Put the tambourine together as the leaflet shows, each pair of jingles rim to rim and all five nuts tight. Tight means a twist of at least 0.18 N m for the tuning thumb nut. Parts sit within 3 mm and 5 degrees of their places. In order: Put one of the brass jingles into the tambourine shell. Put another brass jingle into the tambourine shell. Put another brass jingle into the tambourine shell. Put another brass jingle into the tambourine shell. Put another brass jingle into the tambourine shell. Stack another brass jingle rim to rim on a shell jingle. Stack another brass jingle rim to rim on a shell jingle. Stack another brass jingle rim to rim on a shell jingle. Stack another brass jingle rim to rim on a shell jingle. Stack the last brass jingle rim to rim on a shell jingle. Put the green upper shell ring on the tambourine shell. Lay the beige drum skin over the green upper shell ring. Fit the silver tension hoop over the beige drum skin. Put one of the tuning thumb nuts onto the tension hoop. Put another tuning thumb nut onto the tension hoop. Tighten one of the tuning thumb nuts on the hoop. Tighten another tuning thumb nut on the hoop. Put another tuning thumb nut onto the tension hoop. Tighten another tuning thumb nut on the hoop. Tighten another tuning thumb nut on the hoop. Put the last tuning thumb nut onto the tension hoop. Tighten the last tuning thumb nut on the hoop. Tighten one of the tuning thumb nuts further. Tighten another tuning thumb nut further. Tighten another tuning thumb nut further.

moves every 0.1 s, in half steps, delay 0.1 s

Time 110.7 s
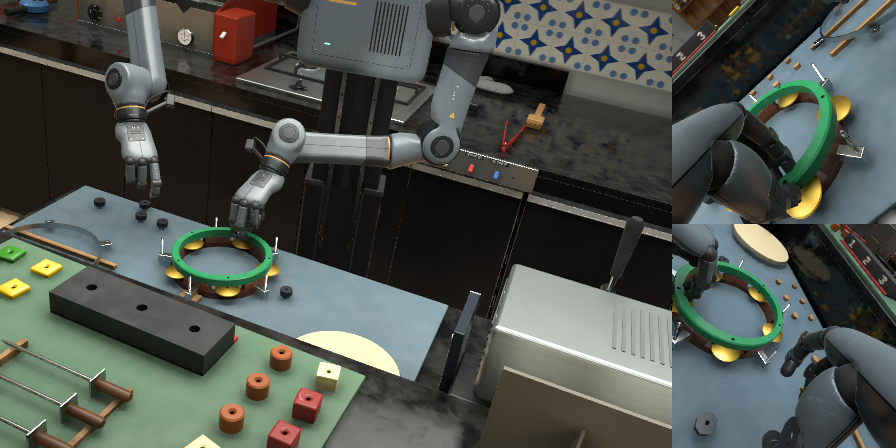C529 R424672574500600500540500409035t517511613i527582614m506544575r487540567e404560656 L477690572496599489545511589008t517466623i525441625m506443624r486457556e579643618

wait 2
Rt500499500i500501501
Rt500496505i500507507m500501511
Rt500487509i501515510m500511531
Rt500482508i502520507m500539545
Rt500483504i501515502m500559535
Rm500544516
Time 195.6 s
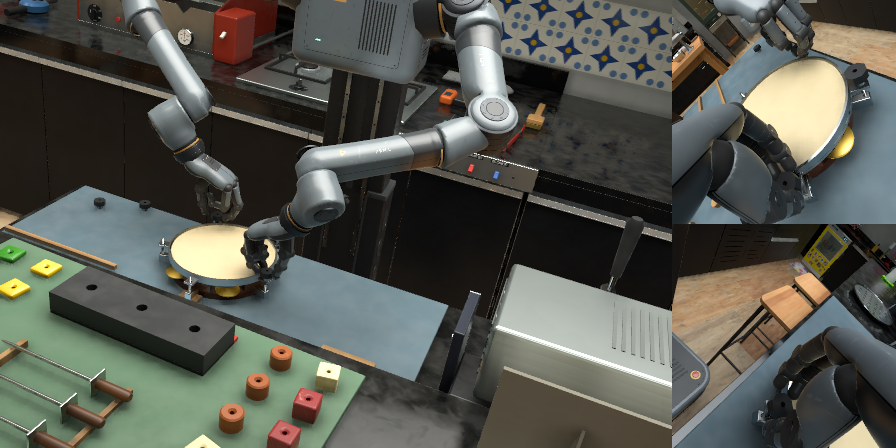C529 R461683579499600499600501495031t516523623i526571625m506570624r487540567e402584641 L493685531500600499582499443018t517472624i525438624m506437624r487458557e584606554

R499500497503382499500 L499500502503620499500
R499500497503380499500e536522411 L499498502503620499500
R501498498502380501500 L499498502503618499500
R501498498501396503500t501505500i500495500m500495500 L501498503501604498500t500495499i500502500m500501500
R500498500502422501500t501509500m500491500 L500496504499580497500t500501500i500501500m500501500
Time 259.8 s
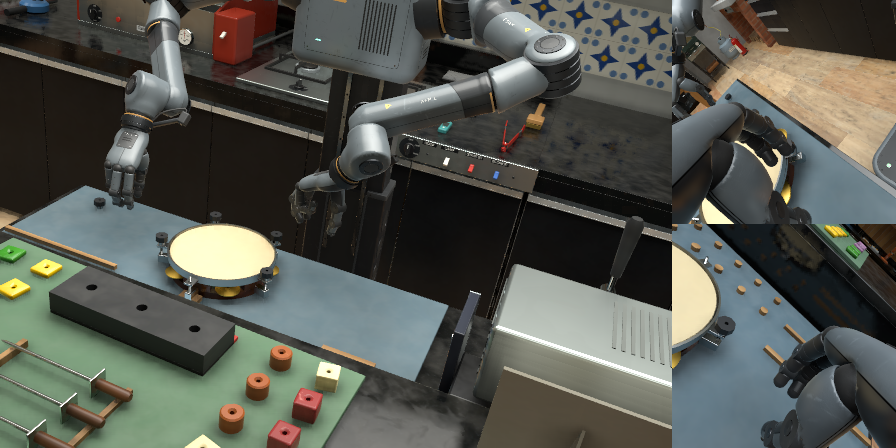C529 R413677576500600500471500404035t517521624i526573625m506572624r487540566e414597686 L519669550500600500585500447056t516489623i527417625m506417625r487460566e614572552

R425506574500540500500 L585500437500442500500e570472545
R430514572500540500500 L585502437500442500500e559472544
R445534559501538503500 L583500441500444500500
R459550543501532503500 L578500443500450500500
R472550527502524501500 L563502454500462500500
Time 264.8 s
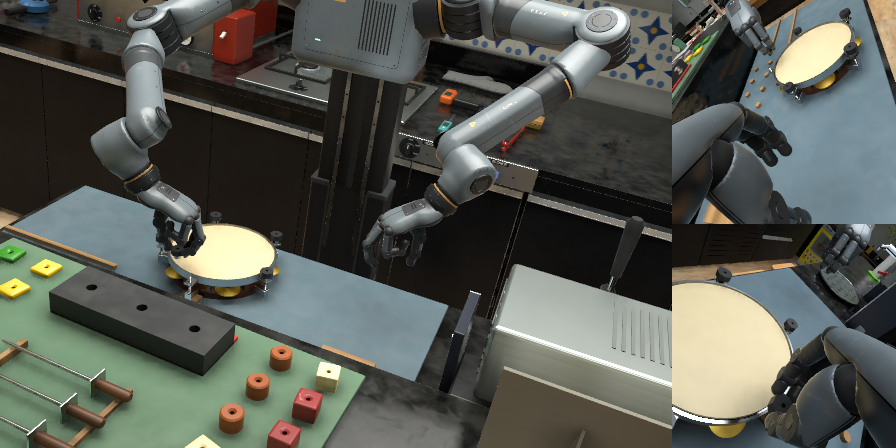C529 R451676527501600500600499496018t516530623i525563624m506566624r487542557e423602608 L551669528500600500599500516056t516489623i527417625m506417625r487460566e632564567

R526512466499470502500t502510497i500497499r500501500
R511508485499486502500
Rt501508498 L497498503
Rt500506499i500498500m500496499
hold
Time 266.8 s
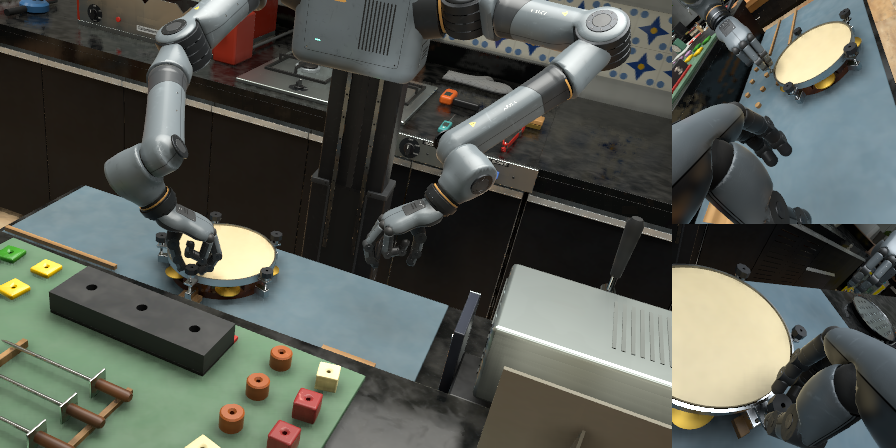C529 R458681521500600500598500521018t517530624i525564625m506566625r486543557e439602594 L551669528500600500599500516056t516489623i527417625m506417625r487460566e632564567

R500510500 L500500500
R500498500t500508497i500497499m500494498
hold
hold
hold
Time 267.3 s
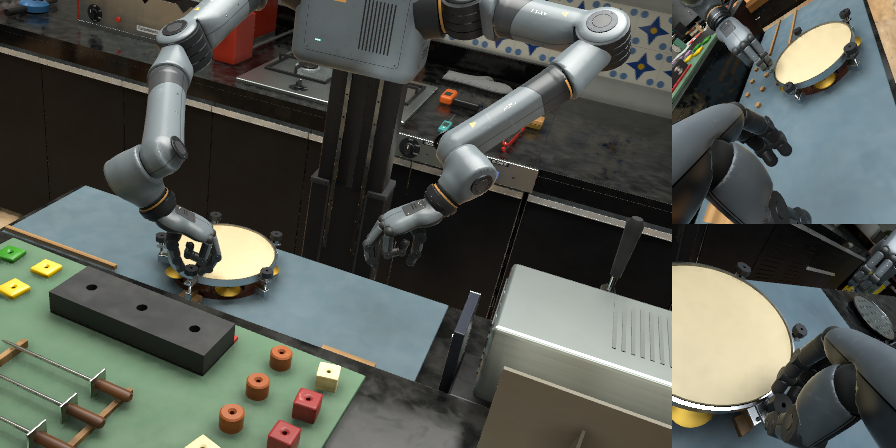C529 R458681521500600500598500521018t517530623i525563625m506566624r486543557e439602594 L551669527500600500599500516056t516489623i527417625m506417625r487460566e632564567

hold
hold
Rt499506499i500498500m500496498
R499498502495500496500
R498496504494500495500
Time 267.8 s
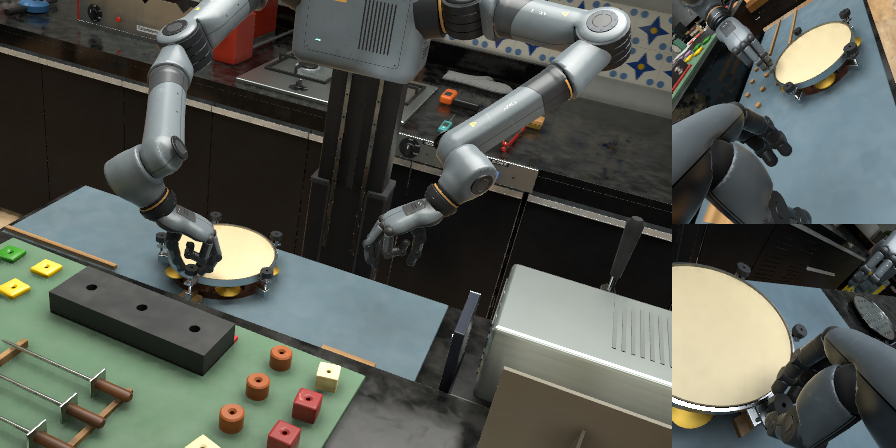C529 R458681521500600500598500521018t517530623i525563625m506566624r486543557e439602594 L551669527500600500599500516056t516489623i527417625m506417625r487460566e632564567

R497498503495500496500
hold
R502504501
R502506501
R500508500
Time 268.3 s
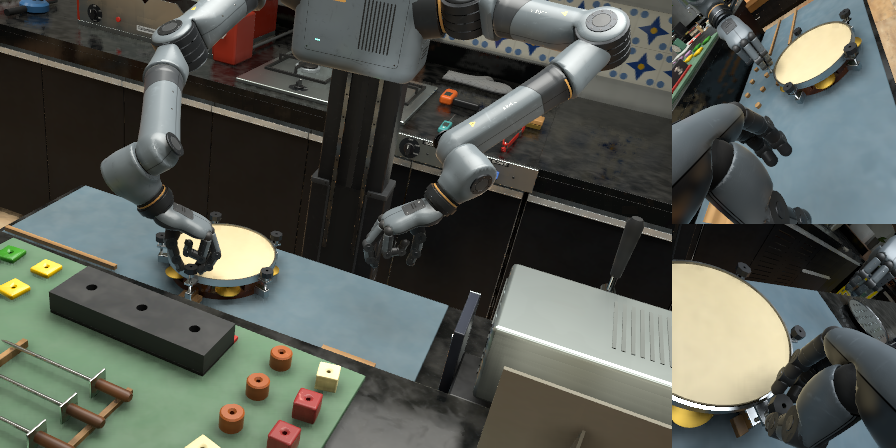C529 R458681521503600496598498521018t516530623i525563625m506566624r486543557e436603596 L551669528500600500599500516056t516489623i527417625m506417625r487460566e632564567

R500510500
R500510500
R500506500
hold
hold
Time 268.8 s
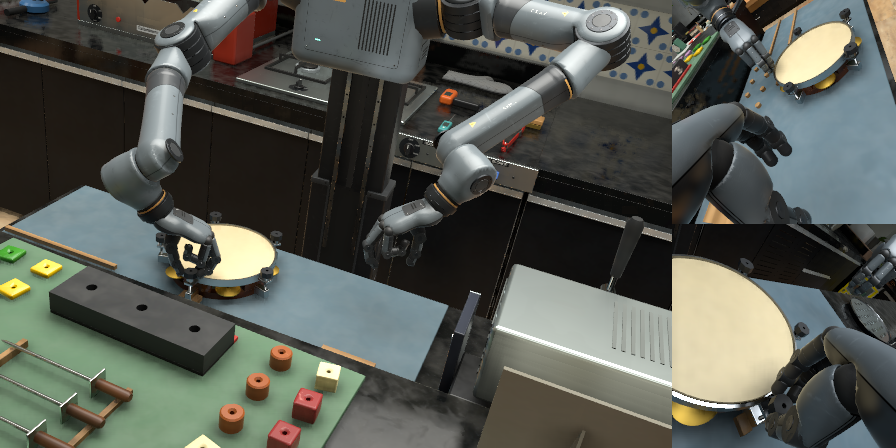C529 R457683521503600496598498521018t516529623i525563625m506566624r486543557e438603595 L551669527500600500599500516056t516489623i527417625m506417625r487460566e632564567

hold
R500500500t501507498
R501500498502506501500
R503500497505526504500
R506500496506552505500
R503502497505580502500
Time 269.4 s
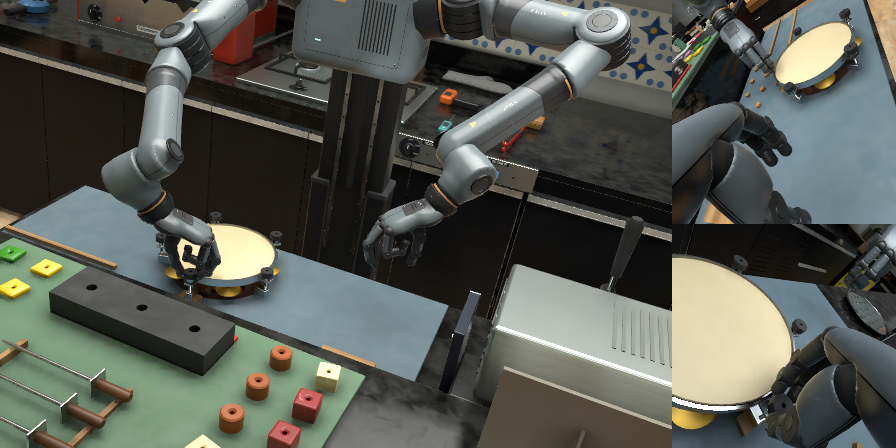C529 R458683521501600498599499513018t517529623i525563625m506565624r486543557e436604597 L551669527500600500599500516056t516489623i527417625m506417625r487460566e632564567

R503502499502598501500t501510498i500498499m500496499e427512585
R503502499499598502500t501511497i500497499m500495499
R503502499498590499500e462520575
R503502499498584499500e485538568
R503502499500582500500
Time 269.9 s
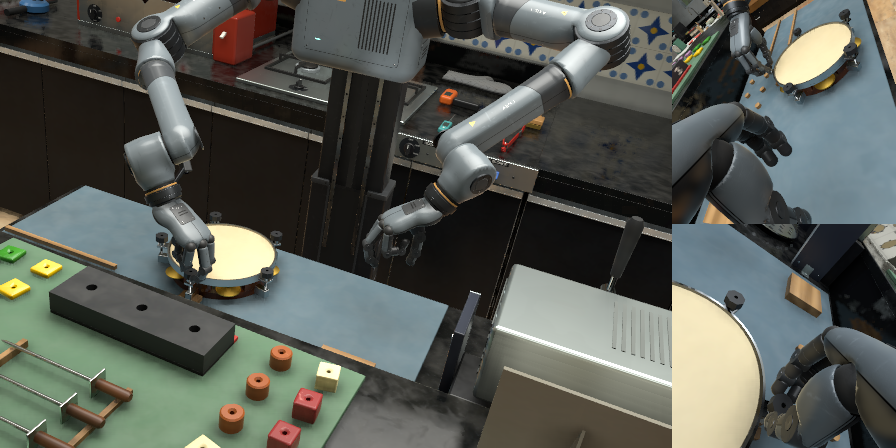C529 R458683520500600501571501429018t517530623i525563625m506565624r486543557e420610620 L551669528500600500599500516056t516489623i527417625m506417625r487460566e632564567

R503502499500582500500
R505502498499590502500
R503500497499600502500
R503500497499608502500
R502500496500614504500
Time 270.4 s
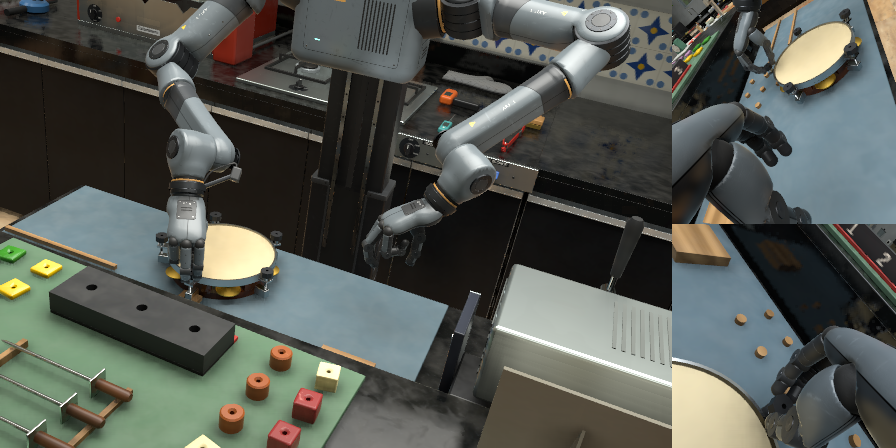C529 R458683520501600501492501400018t516530623i525562625m506565624r486543557e433627629 L551669528500600500599500516056t516489623i527417625m506417625r487460566e632564567

R502500496500616504500
R502500496501616503500
R501500498501616503500e580496424
R501500498503616503500e559470408
R501500498503602503500t501505499i500499500m500497499
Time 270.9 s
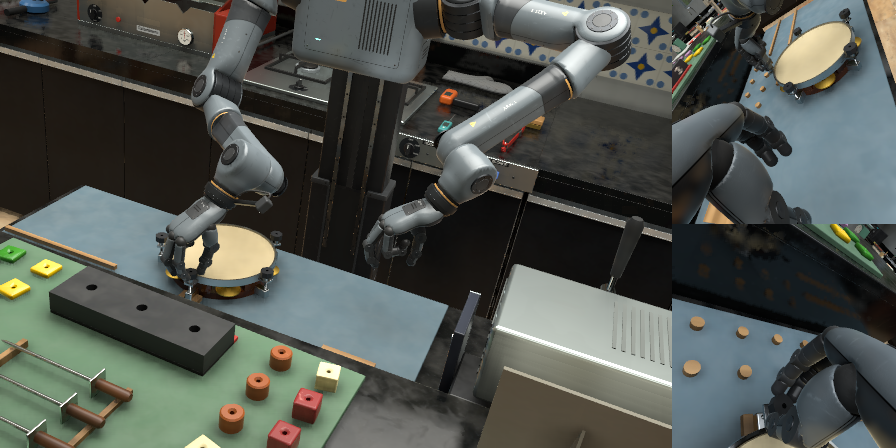C529 R458683520501600499412501452018t516530623i525563625m506566624r486543557e453633620 L551669528500600500599500516056t516489623i527417625m506417625r487460566e632564567

R500498500503576503500t500499500i500499500m500499500
R502498501504534502500t500499500i500501500m500501500
R504496502502482501500t501498500i500502500m500501500e483504508
R503496503502438501500t500498500i500502500m500501499
R499500506503404499500t500497500i500503500m500501499
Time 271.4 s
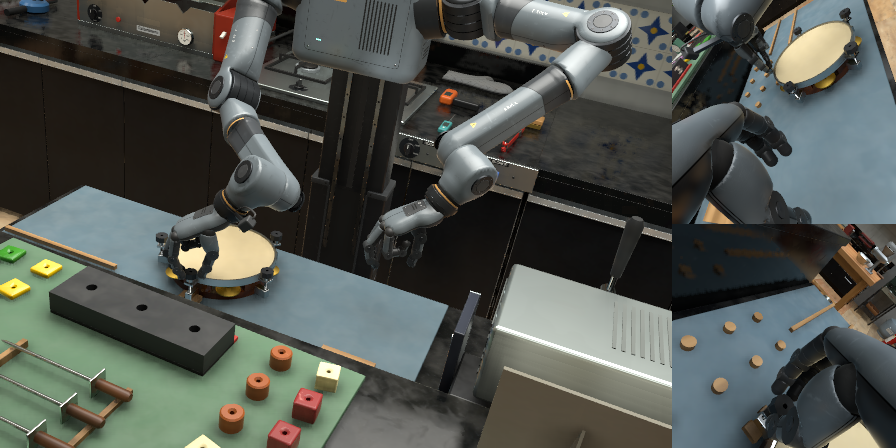C529 R459683519500600499400500497021t516528623i525564625m506569625r486543557e462629609 L551669527500600500599500516056t516489623i527417625m506417625r487460566e632564567

R499502506503388499500t500497500i500503500m500503499e400506571
R500502504501384498500t500497500i500504500m500502500r500499501
R500502504501382498500i500504499r500499505
R500502504501382498500i500503500r500497507e403454540
R498502504501386498500t501499500r500498507
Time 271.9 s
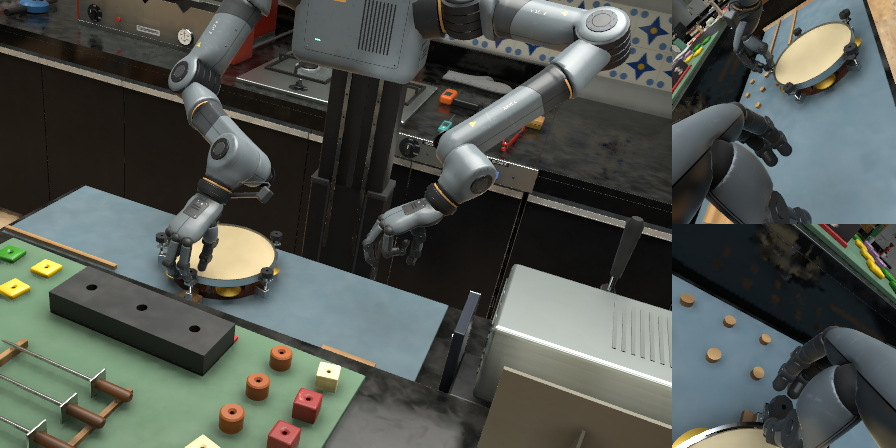C529 R459682520500600500450500413029t516524623i526569625m506571624r487542558e437628625 L551669528500600500599500516056t516489623i527417625m506417625r487460566e632564567

R495502502499396497500r500499505
R496500500499404497500
R496498500501414498500
R492498499501424498500r500500501
R493500497501428498500
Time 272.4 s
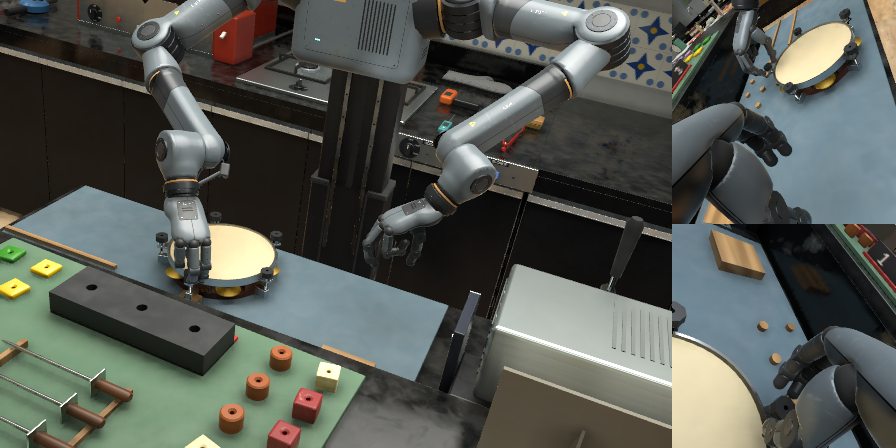C529 R459683521499600500544500410031t517524623i526571625m506571624r487540566e419610623 L551669528500600500599500516056t516489623i527417625m506417625r487460566e632564567

R495498498501426498500
R497496497503422499500
R499496497503420499500
R501496498502414496500
R499496497501406498500
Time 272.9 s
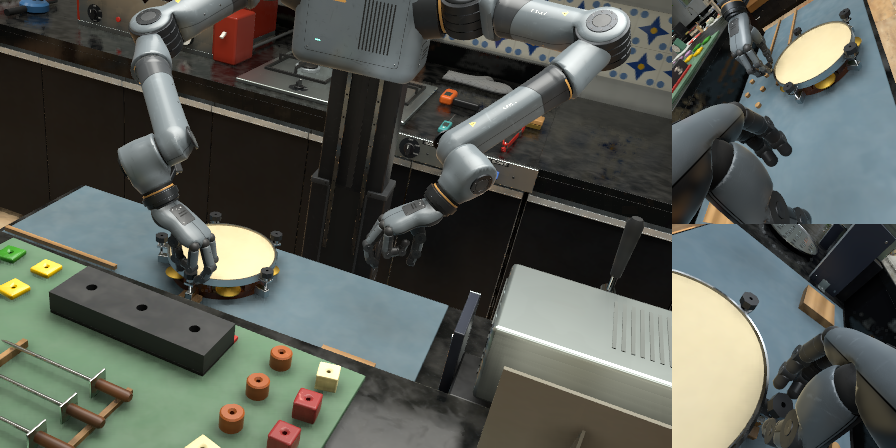C529 R458683520499600500592501461031t517524623i526571625m506571624r487540567e423602608 L551669528500600500599500516056t516489623i527417625m506417625r487460566e632564567

R502496496503412499500t500504501i499494500m500495501
R502496496503428499500t500509501m500490501
R503496499503458499500t500504500i499494500m500495500
R503496503502504501500t500505500i500498500m500495500
R502496505502544501500t500504499i500497499m500498499e432524553
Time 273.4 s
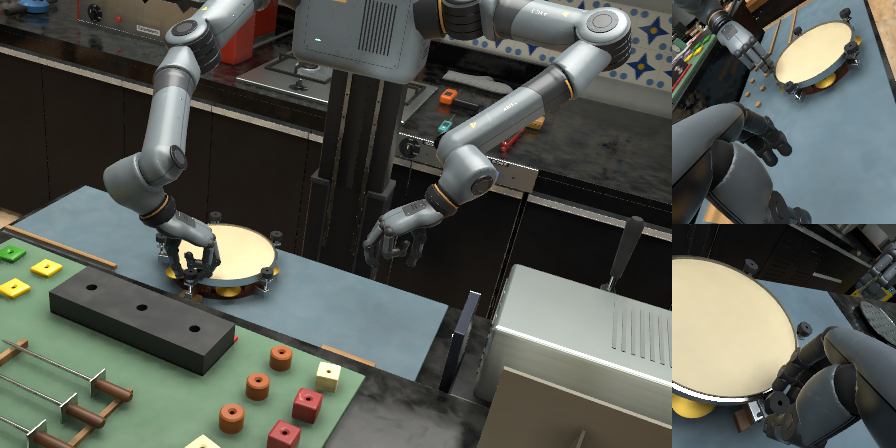C529 R458683520500600500596500528021t517528624i525566625m506564625r487540567e445600589 L551669527500600500599500516056t516489623i527417625m506417625r487460566e632564567

R500498504500574500500t500510498i500496499m500496499r500500498
R501500503500594500500t502513496i500495498m500496497r500500497
R503498503500598500500r500500497
R505500502500592500500m500495498r500500497
R508500501500586500500t503510498r500500497e465514568
